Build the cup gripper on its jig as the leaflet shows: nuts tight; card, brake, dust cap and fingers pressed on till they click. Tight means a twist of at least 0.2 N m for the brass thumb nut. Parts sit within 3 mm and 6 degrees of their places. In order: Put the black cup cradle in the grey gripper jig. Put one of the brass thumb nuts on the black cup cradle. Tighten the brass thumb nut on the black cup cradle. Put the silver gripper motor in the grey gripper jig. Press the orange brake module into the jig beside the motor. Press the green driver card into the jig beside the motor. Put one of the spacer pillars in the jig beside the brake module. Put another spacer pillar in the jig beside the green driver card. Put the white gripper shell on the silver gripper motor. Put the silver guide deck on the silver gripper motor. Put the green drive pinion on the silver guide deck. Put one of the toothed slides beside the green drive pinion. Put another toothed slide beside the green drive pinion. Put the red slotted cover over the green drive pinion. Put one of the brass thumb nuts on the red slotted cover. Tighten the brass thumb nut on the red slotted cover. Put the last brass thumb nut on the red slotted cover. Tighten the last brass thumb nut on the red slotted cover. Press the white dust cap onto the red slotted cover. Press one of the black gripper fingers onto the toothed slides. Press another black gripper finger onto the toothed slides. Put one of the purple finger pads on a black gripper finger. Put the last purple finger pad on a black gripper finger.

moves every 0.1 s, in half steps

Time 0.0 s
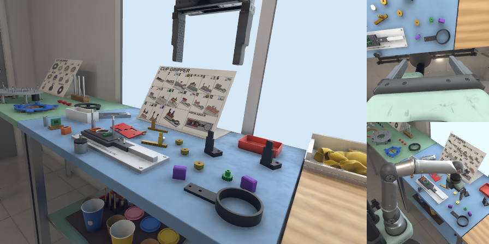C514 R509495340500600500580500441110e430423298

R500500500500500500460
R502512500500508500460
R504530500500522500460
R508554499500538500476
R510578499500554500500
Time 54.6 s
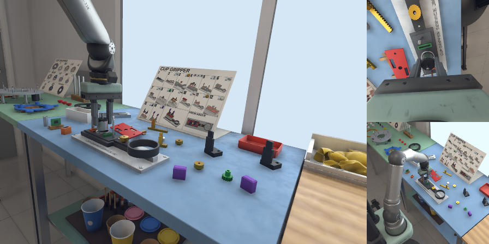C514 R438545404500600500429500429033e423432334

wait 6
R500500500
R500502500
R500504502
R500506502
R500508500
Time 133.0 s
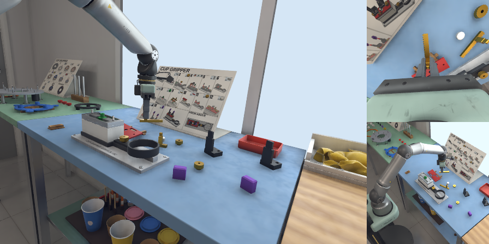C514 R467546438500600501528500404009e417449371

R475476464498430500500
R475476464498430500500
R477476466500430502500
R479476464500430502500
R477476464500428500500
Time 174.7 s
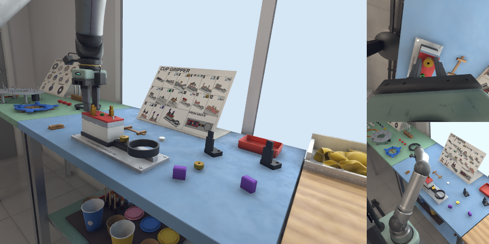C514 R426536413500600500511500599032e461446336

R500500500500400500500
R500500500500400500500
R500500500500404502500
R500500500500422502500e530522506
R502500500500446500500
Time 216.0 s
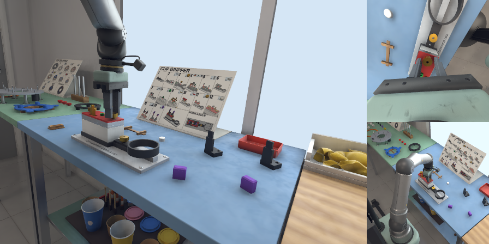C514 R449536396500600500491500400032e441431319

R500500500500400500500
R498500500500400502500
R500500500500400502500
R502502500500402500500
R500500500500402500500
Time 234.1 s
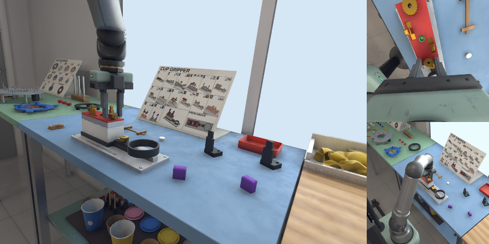C514 R449536396500600500566500575033e455433318

R502500500500402500500
R500500500500402500500
R500500500500400502500
R500500500500402500500
R500500500500406500500
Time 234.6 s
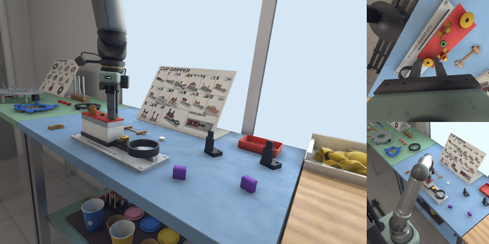C514 R449536396500600500477500597033e463435317

R498500500500422500500e532514501
R502502500500444500500
R500500500500470500500
R498500500
hold
hold
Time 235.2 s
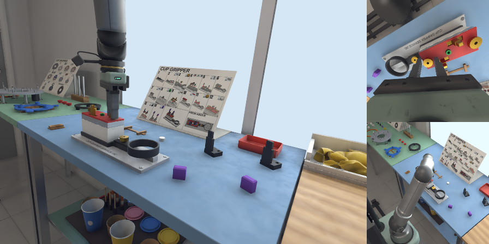C514 R449536396500600500445500583033e468437317

R500500500500522500467
R500500500500548500500
R498500500500572500500
R500500500500590500500
R500500500500596500500
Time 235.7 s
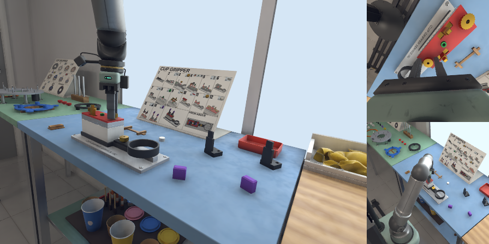C514 R449536396500600500494500600025e462435317

R500500498500598500500
R500500498498600500500
R500500498498600500500
R500500496500598500500
R500500496500598500500
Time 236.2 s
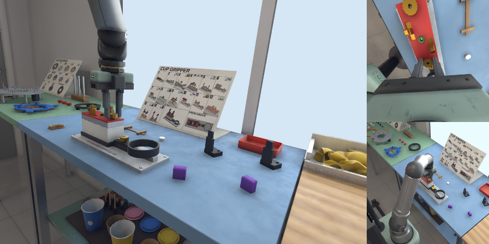C514 R449536397500600500572500570025e455433318

R500500496498600500500
R498500496498600500500
R498500496498598500500
R498500496498598500500
R496500496498600500500
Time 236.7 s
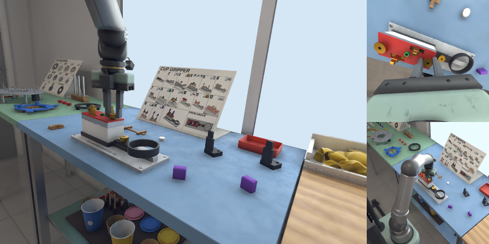C514 R450536397500600501598500481025e448432318

R496500496498600500500
R496500496498598502500
R496500496498598502500
R494500496498598502500
R494500498500598500500
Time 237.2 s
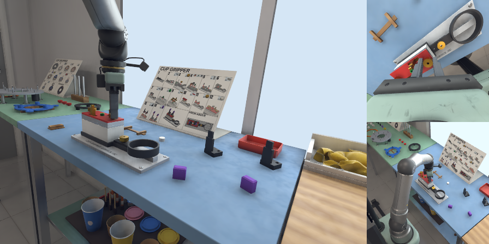C514 R450536396500600500531500405025e443431319

R494500498500600500500
R494500498500600502500e492500501
R494500500500598502500
R494500500500594502500
R494500500500578500500
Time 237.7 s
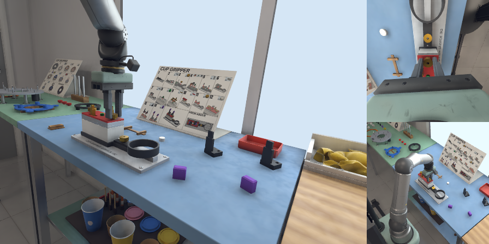C514 R450537396500600500441500419025e439431319

R494500501500552500510
R494500501500508502508
R496500502500464502500
R502502500500430500500
R500502500500410500500
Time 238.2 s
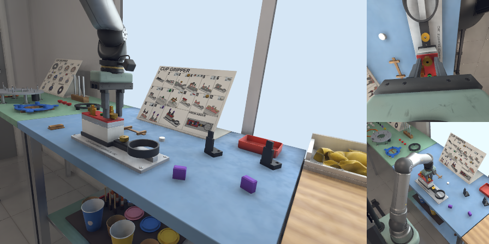C514 R449536396500600500439500421033e439431320

R500500498500402500500
R500500500500400500500
R500500500500400500500
R500500500500402500500
R500500500500402500500
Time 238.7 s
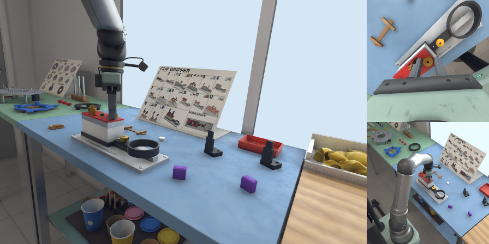C514 R449537396500600500529500404033e444431319

R500500500500402500500
R500500500500400500500
R500500500500400500500
R500500500500400500500
R500500500500402500500
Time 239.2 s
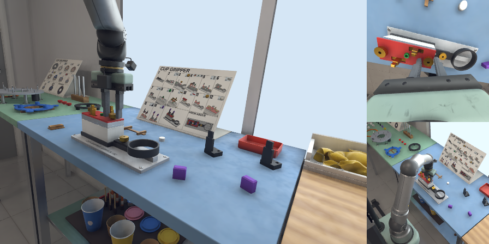C514 R449537396500600500598500479033e448431318

R500500500498402500500e528506498
R502500500498400500500
R502500500500400502500
R498500500500402502500
R500500500500402500500
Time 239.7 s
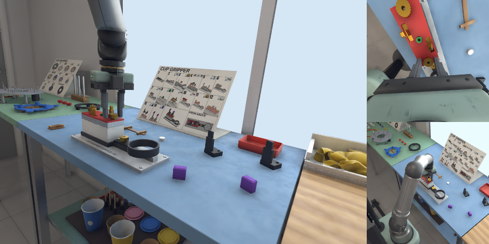C514 R449537396500600500573501568033e456433318

R500500500500402500500
R500500498500400500500
R500500500502400500500
R500502500500402500500
R500500500500406500500
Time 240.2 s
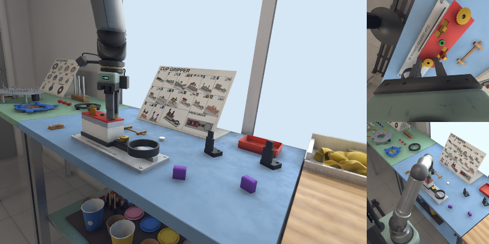C514 R449537396500600500486500599033e463435318

R500500502500422500500
R500500500500444500500
R500500500500470500500
hold
hold
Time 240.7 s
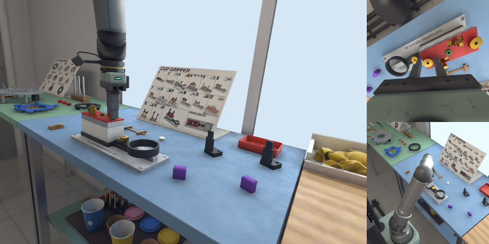C514 R449537396500600500445500583033e467437317

hold
hold
R500500500500522500467
R500500500500546500500
R500500500500568500500
R500500500500588500500
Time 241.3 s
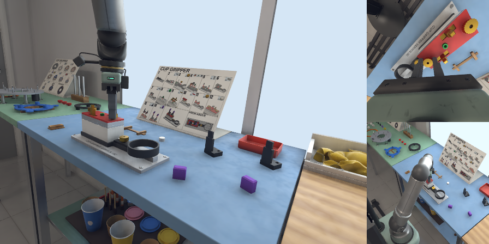C514 R449537396500600500483500599024e464436318

R500500500500596500500
R500500498500596500500
R500500498500596500500
R500500498500596500500
R500500498500596500500
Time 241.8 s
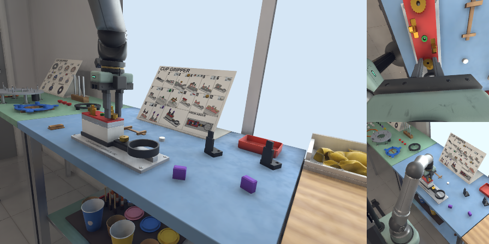C514 R449537396500600500569500572024e456433318

R500500498500592500500e484496501
R498500496498570500500
R498500496498544500500
R498500496498532500500
R498500496498532500500
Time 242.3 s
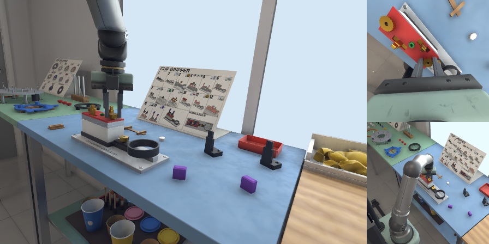C514 R450537397500600500597500526024e452432318

R498500496498532500500
R498500496498536500500
R498500496498558500500
R498500496498582500500
R496500496498594500500
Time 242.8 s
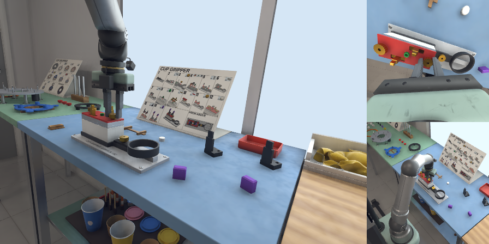C514 R450537397500600501595500468024e449432318

R496500496498598500500
R496502496498596500500
R496502496498596500500
R496502498498596500500
R496502498498592500500
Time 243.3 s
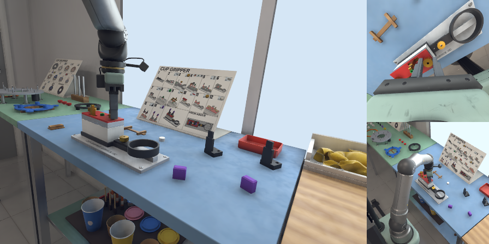C514 R450537396500600501531500405024e444431319

R494502498498576500500
R494502498498556502500
R494502498500530502500
R500500500500488500500
hold
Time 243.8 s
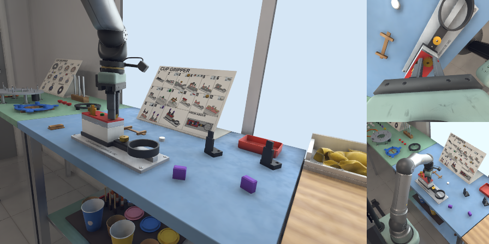C514 R450537396500600500505500400024e442431319

hold
hold
hold
R500500500500524500500
R500500500500552500500
R500500500500564500500
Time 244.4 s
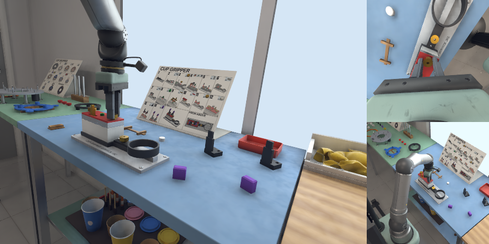C514 R450537396500600500487500401025e441431319

R500500500500566500500
R500500500500562500500
R500500500500556498500
R500500502502546498500
R500500500502536500500
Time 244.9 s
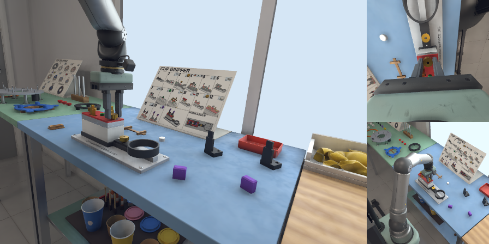C514 R450537396501600500439501421025e438431320

R502500500500526500500
R500500500500518500500
R500500502500510500500
hold
hold
R500500500500502500510
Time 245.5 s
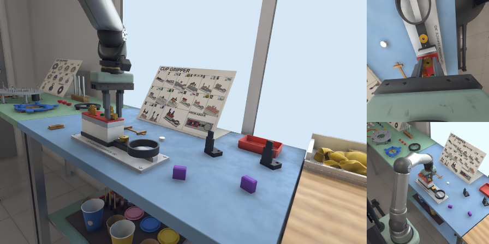C514 R450537396501600500428500430025e437431320

R500500500500502500509
hold
hold
hold
hold
R504480502
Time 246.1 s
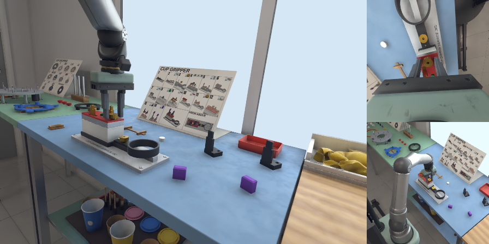C514 R450536396501600500428500431034e437431320

R513464509500498500506
R542470526500494500500
R569490542500490500500
R578518547500488500500
R575542544500490500500
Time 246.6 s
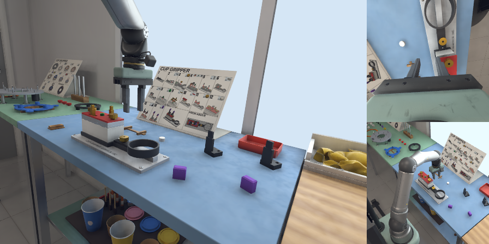C514 R465534405501600500433500425040e442434326

R571558544500490500500
R567564542500490500500
R561562537502492500500
R555556533502492500500
R542544526
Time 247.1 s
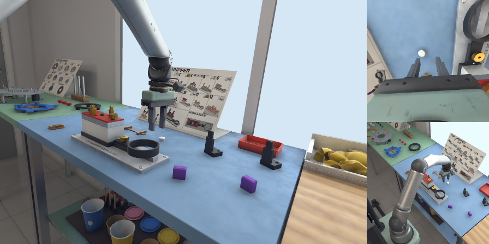C514 R482550416500600500440500420040e453448341

R529532518500496498500
R517516509500496498500
R508506505
R502502500
hold
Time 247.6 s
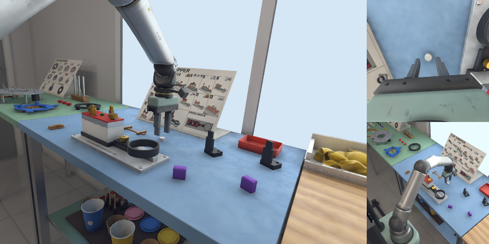C514 R485554418501600500441500419040e456452344

R500500500
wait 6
R502500498
hold
hold
hold
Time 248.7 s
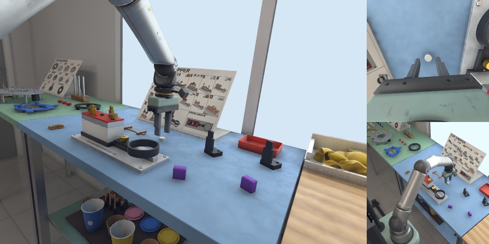C514 R486554418501600500441500419040e456452344

R500510498
R502522498
R504526498
R502524500502500502500
R500516500
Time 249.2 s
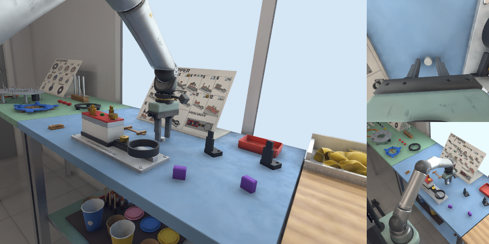C514 R486559417500600500441500419040e457454345

R500506500500500500500
hold
hold
R500500500500500500460
hold
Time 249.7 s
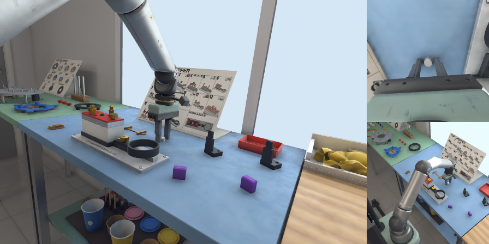C514 R486560417500600500441500419020e457454346

hold
hold
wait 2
R494480500
R486458497
R465440489
